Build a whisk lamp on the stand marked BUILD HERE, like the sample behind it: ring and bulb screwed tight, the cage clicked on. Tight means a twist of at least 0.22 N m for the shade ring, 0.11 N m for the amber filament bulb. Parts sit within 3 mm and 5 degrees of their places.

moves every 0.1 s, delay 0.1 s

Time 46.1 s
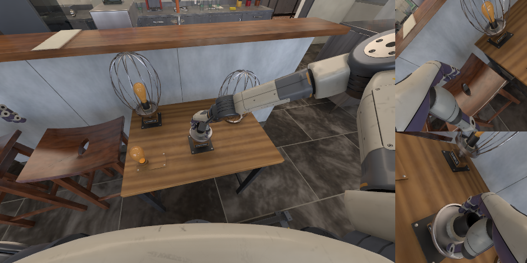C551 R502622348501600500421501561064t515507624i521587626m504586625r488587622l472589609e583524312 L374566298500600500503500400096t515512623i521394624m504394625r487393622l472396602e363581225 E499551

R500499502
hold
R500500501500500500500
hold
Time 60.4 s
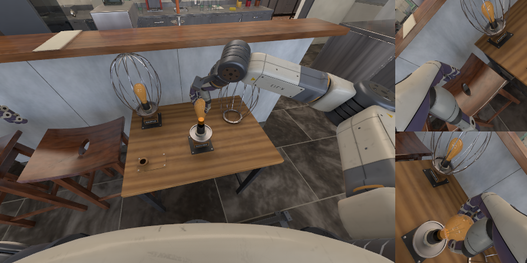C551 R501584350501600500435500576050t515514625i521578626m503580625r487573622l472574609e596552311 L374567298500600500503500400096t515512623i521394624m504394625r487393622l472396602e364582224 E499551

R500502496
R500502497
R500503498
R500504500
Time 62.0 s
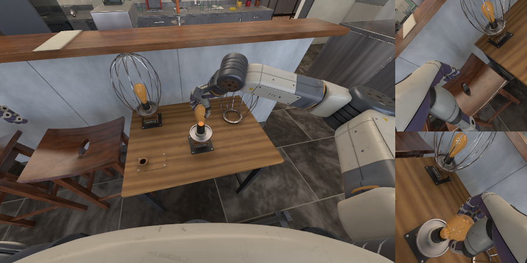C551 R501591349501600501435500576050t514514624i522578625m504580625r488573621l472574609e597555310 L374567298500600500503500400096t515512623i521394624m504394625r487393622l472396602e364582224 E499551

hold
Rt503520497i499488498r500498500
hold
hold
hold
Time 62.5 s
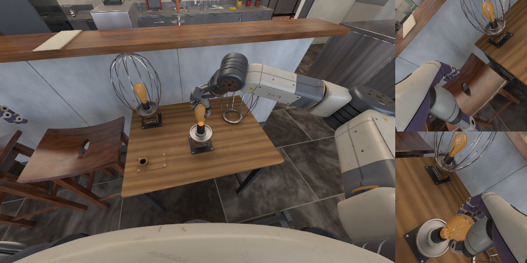C551 R501591349501600500435500576050t514514624i522578625m504580625r487573621l472574609e597555310 L374567298500600499503499400096t515512623i521394624m504394625r487393622l472396602e364582224 E499551

R500500499500516500500
R500500500500534500500
R499500501500548500500
R500500502500554500500
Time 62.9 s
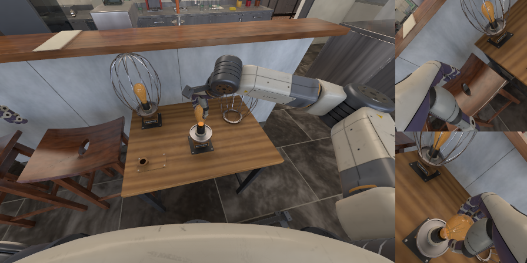C551 R501591349501600500460500591050t515514624i522579625m504580625r487573621l472574609e594554312 L374567298500600499503499400096t515512623i521394624m504394625r487393622l472396602e364582224 E499551

R500500502500557500500e455487518
R500500502500557500500e452470515
R501500502500558499500e452452510
R502500502500558499500e451447504
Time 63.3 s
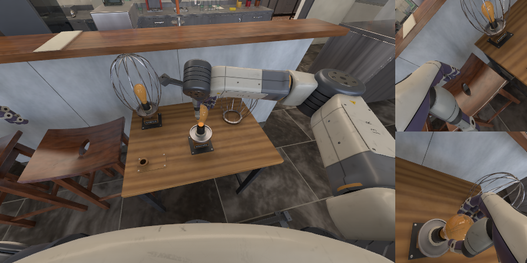C551 R501591350499600499536501593050t516514624i522578625m504580625r487572621l472574609e578549318 L374567298500600499502499400096t515512623i521394624m504394625r487393622l472396602e364582224 E499551

R503500501500557499500e451452499
R504500501500557499500e452458495
R504500501500557499500e454462491
R504500500500557499500t499521496m501492499e457471490
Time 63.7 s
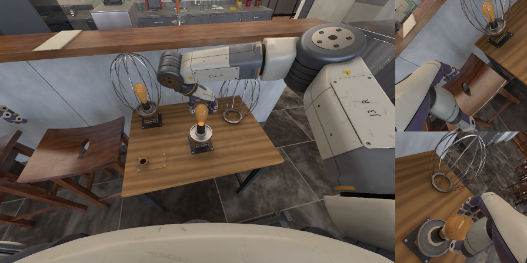C551 R502591351500600499592501539050t517514624i522578625m504579625r487572621l472574609e559529319 L374567298500600500503500400096t515512623i521394624m504394625r487393622l472396602e364582225 E499551

R504500500500557500500e469493496
R504500499500557500500e484515504
R505500498499557500500e494522507
R504500497499556500500e501517505
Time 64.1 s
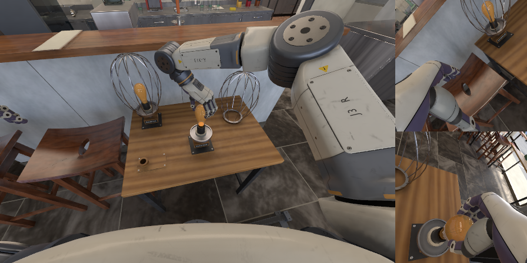C551 R503591351499600500592501460050t516513624i522577625m504579626r488572621l472574609e546525317 L374567298500600500503500400096t515512623i521394624m504394625r487393622l472396602e364582224 E499551

R503500497500556500500e508513504
R503500496500556500500
R503500496500557500500
R502500497500557501500
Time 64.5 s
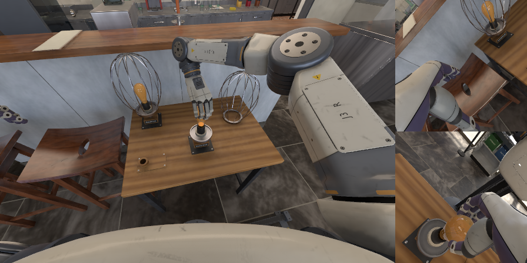C551 R504591350500600501527501404050t514513624i522576625m504578626r487572621l472574609e551531319 L374567298500600499503499400096t515512623i521394624m504394625r487393622l472396602e364582224 E499551

R502500496500557501500e544497499
R501500496500557501500e550492494
R500500496500557501500e553489490
R499500496500556501500e553487486
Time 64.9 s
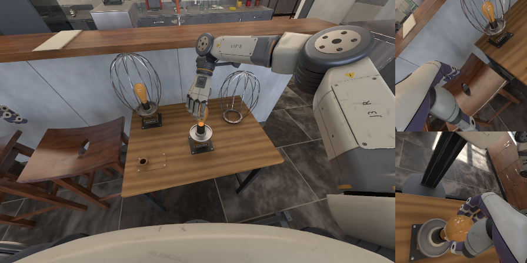C551 R504591349501600501450501413050t513513624i521576625m504579626r487572621l472574609e569528317 L374567298500600500503500400096t515512623i521394624m504394625r487393622l472396602e364582224 E499551

R499500497500557501500t504522497i499491499m500493499e550481481
R499500497501556501500
R499500497501552501500e536477478
R499500497501544501500
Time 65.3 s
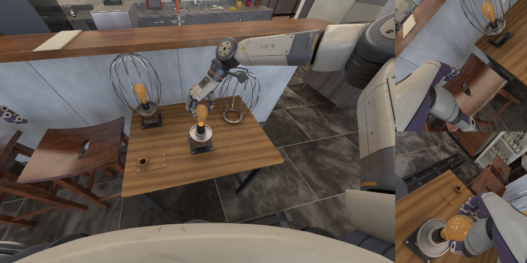C551 R503591348501600500404501473050t514514624i521577625m504580626r487573621l472574609e586520310 L374567298500600500503500400096t515512623i521394624m504394625r487393622l472396602e364582224 E499551

R500500498500526501500
Rt504521497i499489498m501492498
R500500498501501500500
hold
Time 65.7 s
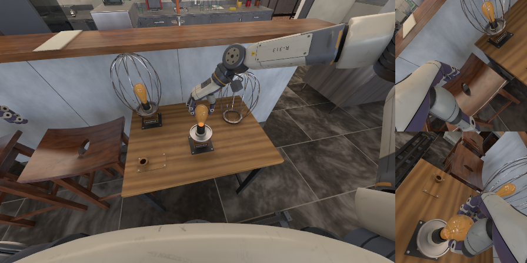C551 R503591348500600500400500497050t515514624i521578625m504580626r487573621l472574609e588516307 L374567298500600499503499400096t515512623i521394624m504394625r487393622l472396602e364582224 E499551

hold
hold
R500501497500500500500t501510499i500494499m500495499r500499500
R500501497500499500500t500499500i500499500m500499500r500499500
R501501497501490500500t500498500i500502500m500502500r500502500l500502500
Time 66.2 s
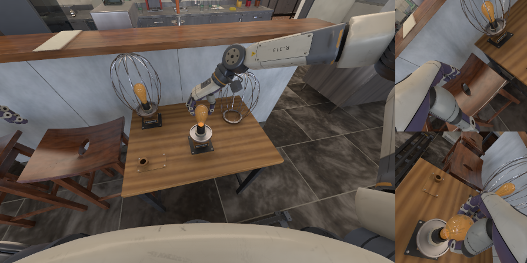C551 R503591348500600500400500497051t515513624i521579625m503580626r487573622l472574609e588516307 L374567298500600499503499400096t515512623i521394624m504394625r487393622l472396602e364582224 E499551

R501501498501477500500t500496500i500504500m500504500r500505500l500505500
R502501499500461500500t501490500i500511500m500510500r500514500l500514500
R502501501500450500500t500490500i500511500m500511499r501516500l501514499
R502501502500445500500t500493500m501506500r501513500l501510499
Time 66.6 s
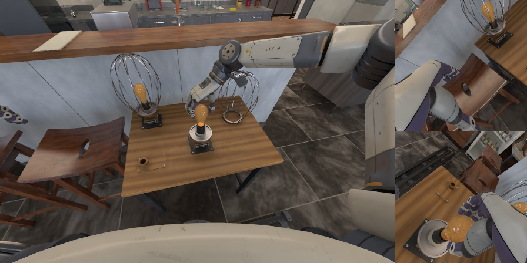C551 R503591348500600500408500460064t515507625i521586626m503587626r487582622l472584610e586522311 L374567298500600500503500400096t515512623i521394624m504394625r487393622l472396602e364582225 E499551

R501500502500444500500t500498500i500502500
R500500502500443500500m500499500r500501500
R500500502500443500500l500501500
R500501502501443499500l500502500
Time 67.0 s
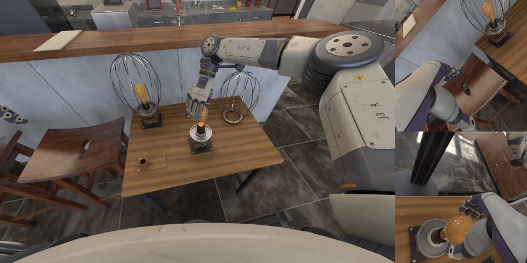C551 R504591349499600500463500407073t515503625i521590626m504591626r488591622l473590609e569531318 L374567298500600499503499400096t515512623i521394624m504394625r487393622l472396602e364582225 E499551

R501501502501443499500e454500502
R500500502500443499500l500501500
R499500503500443499500
R498500502501444499500e478487495
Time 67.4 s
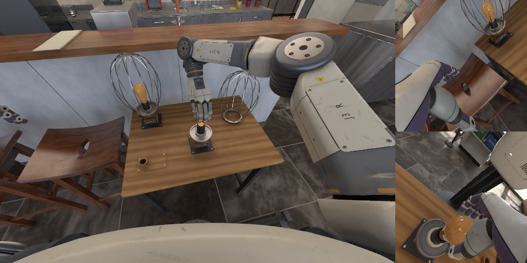C551 R504592350499600499549500413072t515503625i521590626m504591626r488591622l473592608e548532319 L374567298500600499503499400096t515512623i521394624m504394625r487393622l472396602e364582225 E499551

R499500502501444500500
R499499501501443500500
R498499501501443499500e502477493
R498500501501444499500
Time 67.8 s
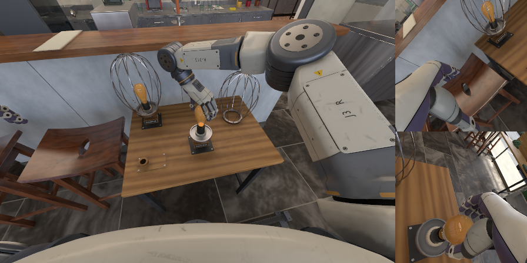C551 R503592351499600500596501473072t515503625i521590626m504591626r488591622l473592608e546525317 L374567298500600500503500400096t515512623i521394624m504394625r487393622l472396602e364582224 E499551

R499500501500444500500e516475492
R499500500500444500500
R499500500500443500500e531486495
R498500499500444500500
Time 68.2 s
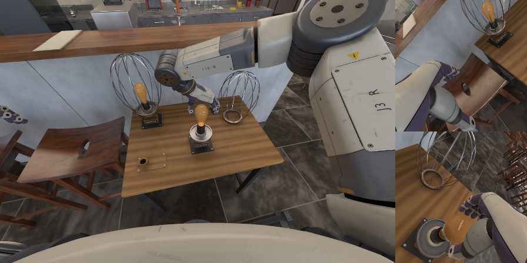C551 R502592351500600500591500541072t515503625i521590626m504591626r488591622l473592608e552518315 L374567298500600500503500400096t515512623i521394624m504394625r487393622l472396602e364582225 E499551

R498500499500444500500
R498500498500444500500
R499500498500445500500
R500500499500444501500
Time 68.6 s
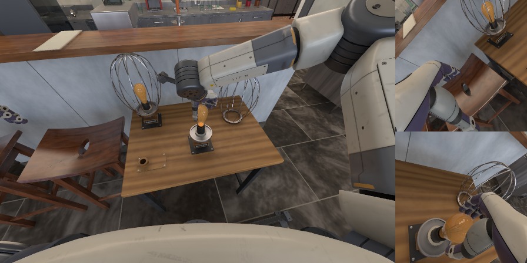C551 R501592350501600500534500594072t515503625i521590626m504591626r488591622l473592608e567515313 L374567298500600500503500400096t515512623i521394624m504394625r487393622l472396602e364582225 E499551

R500500499500445501500
R501501499500447501500
R501500499500449500500
R501500499499454501500
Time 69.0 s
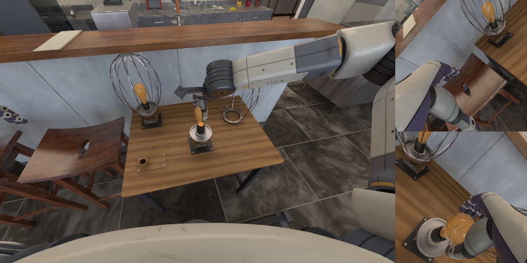C551 R501592349501600500460500592072t515503625i521590626m504591626r488591622l473592608e587519309 L374567298500600500503500400096t515512623i521394624m504394625r487393622l472396602e364582225 E499551

R500500500499459501500
R500500501500470501500e512511497
R500500502500485501500
hold
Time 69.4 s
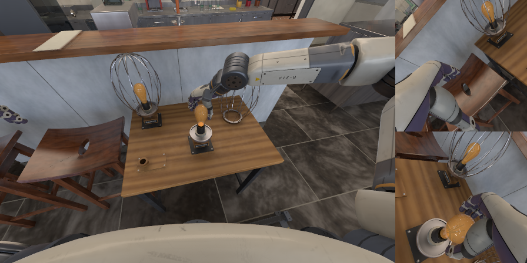C551 R502591349501600501420500559072t515503625i521590626m504591626r488591622l473592608e596525306 L374566298500600500503500400096t515512623i521394624m504394625r487393622l472396602e364582224 E499551

hold
hold
Rt500505500i500495500m500494500r500495500l500493501
R501501500500501500500t500511500i500489500m500488500r500488500l500486501
R501500500500502500500t500511500i500489500m500488500l500486501
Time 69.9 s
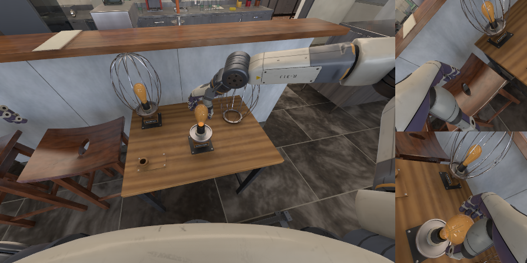C551 R502591349500600501420500560068t515505625i521588626m504588626r488588622l473588609e597525306 L374566298500600500503500400096t515512623i521394624m504394625r487393622l472396602e364582225 E499551

R500499500500505500500t500511500i500489500m500488500r500488500l500489500
R500500500499517500500t500510500i500495500m500499500r500495500l500496500
R500500500499530500500t500505499i500497499m500498499r500497500l500500499
R500501501500543499500t501513498i499494499m501496498l500502500e482493508
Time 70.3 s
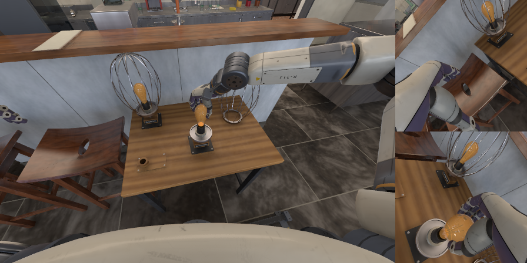C551 R502591349500600500426500567052t515512625i521579626m504580626r488576622l473575609e596523306 L374566298500600500503500400096t515512623i521394624m504394625r487393622l472396602e364582224 E499551

R500501502500551499500t502518497i499489498m501492498
R500500502500555500500
R501500502500556500500t501519497i499486498m500490498r500497500l500497500
R501500502500557500500
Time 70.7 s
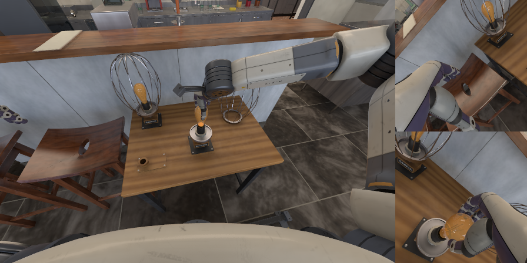C551 R502592350500600499493501600051t516514624i521580625m504580625r488576622l473577609e581519311 L374567298500600499503499400096t515512623i521394624m504394625r487393622l472396602e364582225 E499551

R501500501500558499500t499520497m500491499
R502500501500557499500i500488499e448498509
R502500500500557499500e451498505
R503500500500556499500
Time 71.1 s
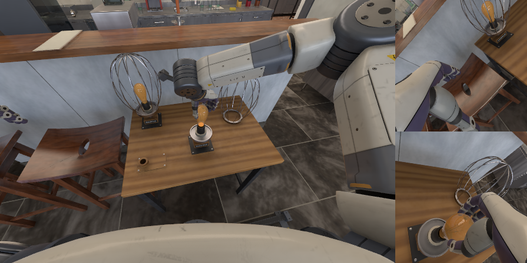C551 R502592350500600499567501574050t516513625i521579625m504579626r488573622l472574609e561518315 L374567298500600499503499400096t515512623i521394624m504394625r487393622l472396602e364582224 E499551

R503500499500557499500
R503501499500557500500e470512504
R503501498500557500500
R502500498500557500500
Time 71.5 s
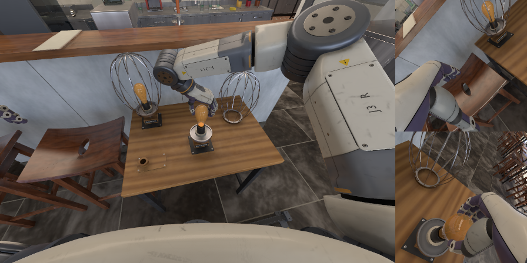C551 R502592350499600500600501503050t516513625i522578626m504579626r488573622l472574609e548523316 L374567298500600499503499400096t515512623i521394624m504394625r487393622l472396602e364582224 E499551

R502501498499556500500
R502501497500556500500
R502501497500557500500
R502501496500557501500
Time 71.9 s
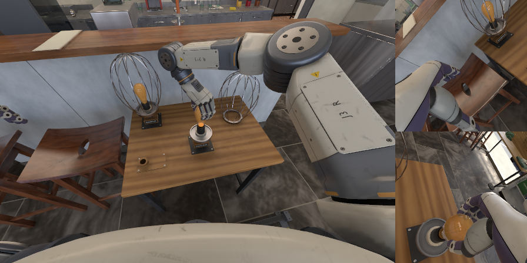C551 R503592350500600500572500431050t517512625i522578626m504578626r488573622l472574609e546531318 L374567298500600499503499400096t515512623i521394624m504394625r487393622l472396602e364582224 E499551

R501501496500557501500t498522496m500494498
R501501496500557501500e534502502
R500501497500556501500e541498499
R500501497500557501500
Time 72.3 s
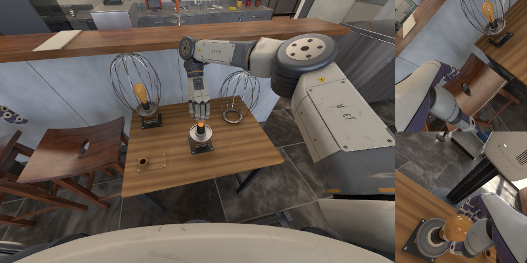C551 R503592349500600501511501401051t515511624i522576625m504577625r488573622l472574609e554533319 L374567298500600499502499400096t515512623i521394624m504394625r487393622l472396602e364582224 E499551

R499500497500557501500t502523497i499492499m501495499
R499500497500557501500
R498501498501557501500e550482483
R498500498501552501500t505523497
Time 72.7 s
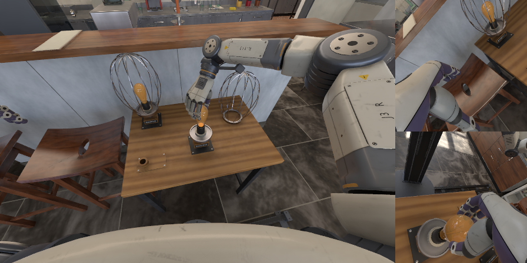C551 R503592349501600500436501423051t513512624i521577626m504578625r488573622l472574609e573530317 L374567298500600500503500400096t515512623i521394624m504394625r487393622l472396602e364582224 E499551

R499500499501546501500
R499500499501529501500
R500500499501512501500e511497494
hold
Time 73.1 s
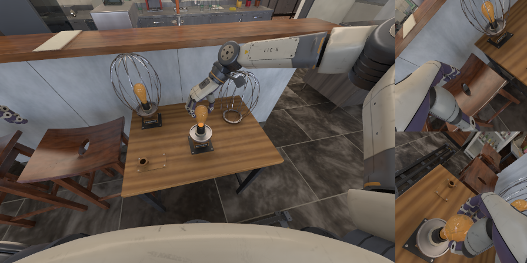C551 R502592349501600500403501474050t514513624i521578626m504579625r488573622l472574609e586522310 L374567298500600500503500400096t515512623i521394624m504394625r487393622l472396602e364582224 E499551

hold
Rt504522496i499489498
Rt502512499i499494499m500496499
R500501498501501500500t500501500i500499500m500499500
R500501498501496500500t500498500i500502500m500502500r500502500l500502500
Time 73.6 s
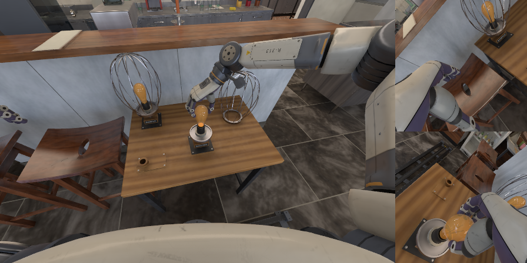C551 R502592349500600500403500476051t514512624i521578626m504579625r488573622l472574609e587523310 L374567298500600499503499400096t515512623i521394624m504394625r487393622l472396602e364582224 E499551

R500501498501485500500t500496500i500504500m500504500r500505500l500505500
R501501499501470500500t501492500i500510500m500509500r500514500l500512500
R501501501501455500500t501490500i500511500m500510500r500515500l500516499
R501501502500445500500t501494500r500513500
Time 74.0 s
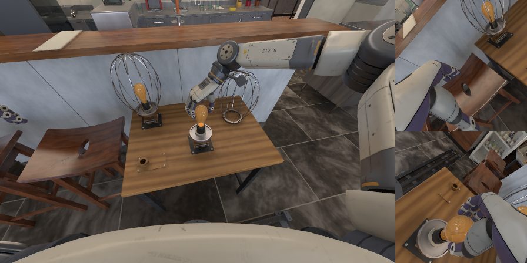C551 R503592348500600501413501450064t514506625i521585626m504586626r488582622l472583610e581528315 L374566298500600500503500400096t515512623i521394624m504394625r487393622l472396602e364582225 E499551

R501500501500441500500t501498500m500503500
R501500501500440500500t501501500
R501500501500440500500
R500500501500441499500t500501500e450501503
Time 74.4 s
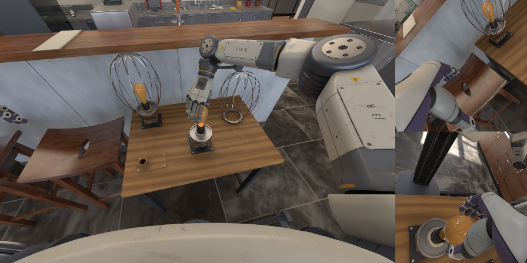C551 R503592349499600500477500403073t515502624i521591626m504591626r488591622l472592608e561534320 L374567298500600499503499400096t515512623i521394624m504394625r487393622l472396602e364582225 E499551

R500500502501441499500
R500499502501441499500
R500500502501440499500e477487495
R500500502501440499500
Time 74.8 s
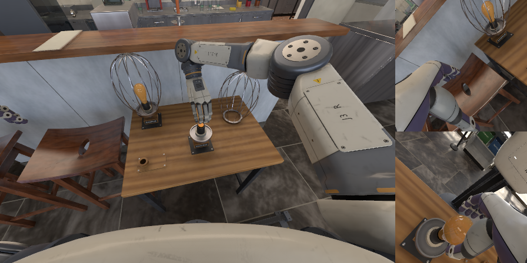C551 R503593349499600500546500411072t515503624i521591626m504591626r488591622l472592608e549533320 L374567298500600499503499400096t515512623i521394624m504394625r487393622l472396602e364582224 E499551

R500500503501440499500
R499500503500441500500e503478494
R499500502500441500500
R499499501501441500500
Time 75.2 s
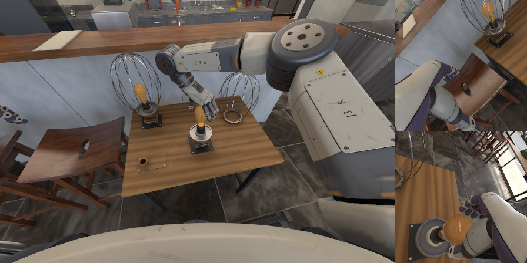C551 R503593350499600499599501485072t515503624i521591626m504591626r488591622l472592608e548523317 L374567298500600499503499400096t515512623i521394624m504394625r487393622l472396602e364582224 E499551

R499499500501441500500
R498499500500442500500
R498500500500442500500e536485492
R498500499500442500500
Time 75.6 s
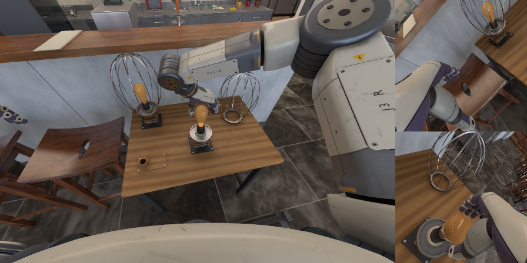C551 R502592351500600499584500555072t515503624i521591626m504591626r488591622l472592608e557518315 L374567298500600500503500400096t515512623i521394624m504394625r487393622l472396602e364582225 E499551

R498499499500441500500
R499500498500441500500
R500500499500442501500
R500501499500444501500e550511487
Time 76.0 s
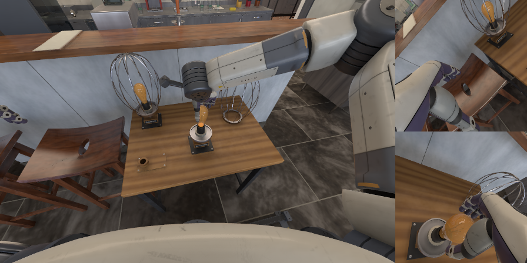C551 R501592350501600500505500600072t515503624i521591626m504591626r488591622l472592608e580517311 L374567298500600500503500400096t515512623i521394624m504394625r487393622l472396602e364582225 E499551

R500500499500448501500e540508487
R500501499500451501500e531506488
R501500500500457501500
R501500501499461501500
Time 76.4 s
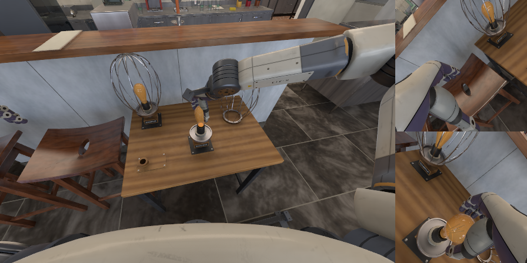C551 R501593349501600500444500583072t515503624i521591626m504591626r488591622l472592608e591519307 L374567298500600500503500400096t515512623i521394624m504394625r487393622l472396602e364582225 E499551

R501500501499471501500
R500500501500485501500
hold
hold
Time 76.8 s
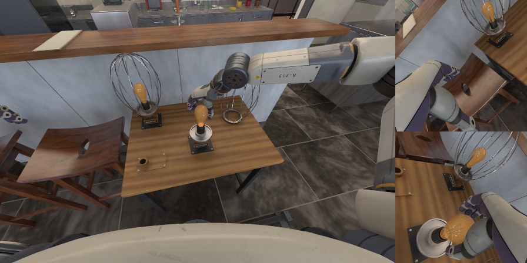C551 R501593349500600501416500554072t515503624i521591626m504591626r488591622l472592608e596525306 L374567298500600500503500400096t515512623i521394624m504394625r487393622l472396602e364582224 E499551

hold
R501501500499501500500t500506500i500495500m500494500r500495500l500495501
R501501501499502500500t500512500i500489500m500488500r500489500l500488501
R501500500500502500500i500489500m500488500r500489500l500487501
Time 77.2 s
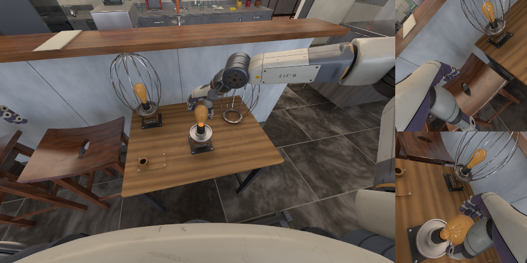C551 R501592349500600500416500554071t515504624i521590626m504590626r488590622l472591609e596525306 L374567298500600500503500400096t515512623i521394624m504394625r487393622l472396602e364582225 E499551

R500499500500504500500t500511500i500489500m500488500r500489500l500489500
R499500500500516500500t500499500i500500499m500500499r500494500l500497500
R499500501500529499500t501507500i500498500m501498499
R500500500500540499500t501515498i499495499m501497498e486496506
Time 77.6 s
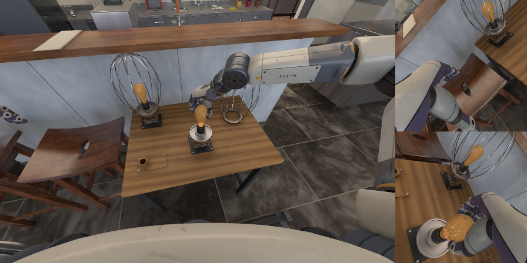C551 R501592349500600500422500562053t515512625i521579626m503580626r488577622l472577609e595523306 L374567298500600500503500400096t515512623i521394624m504394625r487393622l472396602e364582224 E499551

R500500501500546500500t502520497i499491499m500494499e485509512
R500500502500550501500m500493499
R500500502500553500500t501519497i500487499m500489499r500497500l500497500
R500500502500555499500
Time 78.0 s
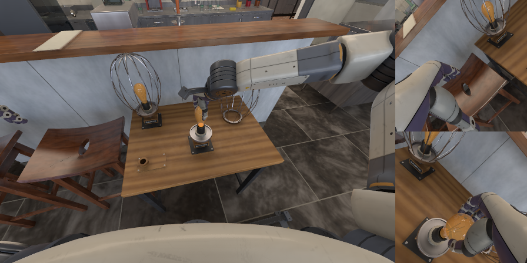C551 R501593349500600499480501598051t517515624i521580625m504581625r488576622l472578610e584521311 L374567298500600500503500400096t515512623i521394624m504394625r487393622l472396602e364582224 E499551

R500500502500555499500
R501500501500555499500
R502501500500555500500e452499508
R502501500500555500500e455500505
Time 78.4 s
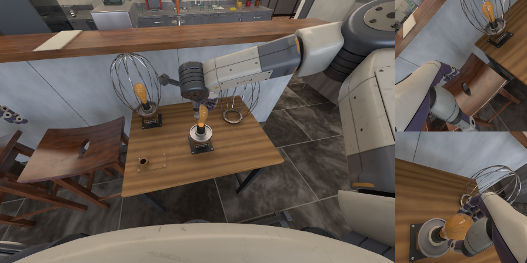C551 R501593350500600500554500584050t516514625i522579626m504580626r488573622l472575610e565520315 L374567298500600499503499400096t515512623i521394624m504394625r487393622l472396602e364582224 E499551

R503500500500556499500
R503501499499555499500e465510504
R503501499499554500500t499521496i499489498m500492498e469505501
R503500498500554500500
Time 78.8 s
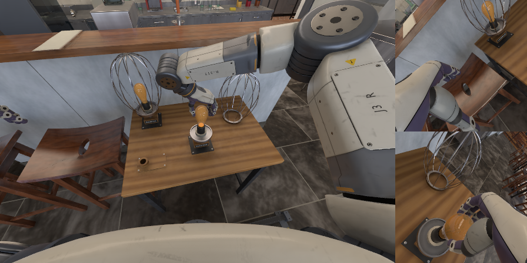C551 R502593351500600500595500531050t517514625i522579626m504579626r488573622l472575610e553522316 L374567298500600499503499400096t515512623i521394624m504394625r487393622l472396602e364582224 E499551

R502500498500554500500
R502500497500555500500
R502500497500555500500
R502501496500555500500
